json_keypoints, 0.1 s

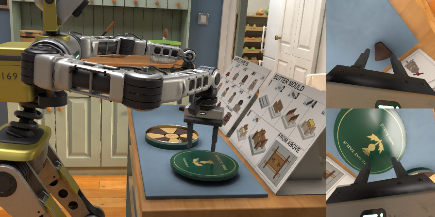R 498 -154 76, 0 0 -100, -94 33 0, 60. L 539 461 60, 0 0 -100, 85 53 0, 60. Base. Camera 274 -1185 471, 10 96 -26, 100 -9 5
{"right": {"points": [498.1, -154.8, 195.7, 535.7, -167.5, 75.6, 460.3, -141.1, 75.8]}, "left": {"points": [539.4, 461.7, 180.0, 573.2, 482.4, 59.9, 505.5, 440.2, 60.1]}, "base": [0.0, 0.0, 0.000]}

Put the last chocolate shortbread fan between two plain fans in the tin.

{"right": {"points": [521.7, -210.7, 195.2, 555.0, -233.1, 75.3, 489.0, -188.0, 75.2]}, "left": {"points": [539.3, 461.8, 180.1, 567.2, 490.0, 60.0, 511.6, 432.8, 60.2]}, "base": [-0.1, 0.0, 0.000]}
